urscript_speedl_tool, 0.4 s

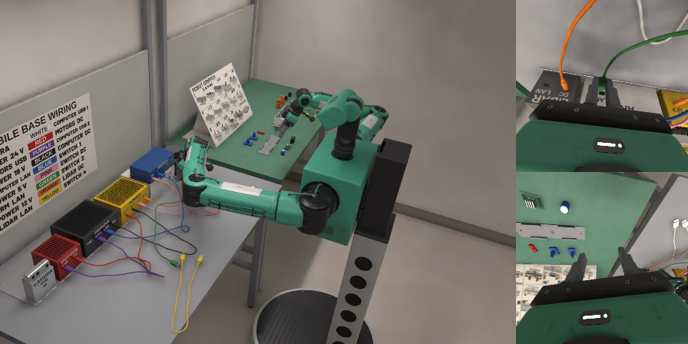R 203 1005 1979, -41 91 3, -7 0 -100, 60. L -247 1124 1691, -40 90 17, -39 0 -92, 14. Base. Camera 1178, 5 53 85, 100 -9 0

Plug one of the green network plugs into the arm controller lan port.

speedl(in_tool([0.000, 0.000, 0.000, 0.00, 0.00, 0.00]), a=5) # right
rq_move(115) # right
speedl(in_tool([0.000, 0.004, 0.000, 0.00, 0.00, 0.00]), a=5) # left
rq_move(255) # left
set_base([0.000, 0.000, 0.000])
